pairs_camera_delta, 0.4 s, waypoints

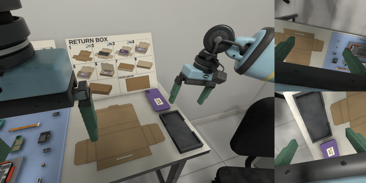R 174 30 468, -22 83 52, -95 -6 -31, 110. L -125 70 189, 0 80 60, -97 15 -20, 110. Base. Camera 444, 0 -80 -61

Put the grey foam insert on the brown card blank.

R: position x=-27 y=-9 z=+13 rotation rx=+5.4 ry=+4.0 rz=-12.4 | L: position x=+0 y=+0 z=+0 | base forward=+0 left=+0 turn_left=+0.0
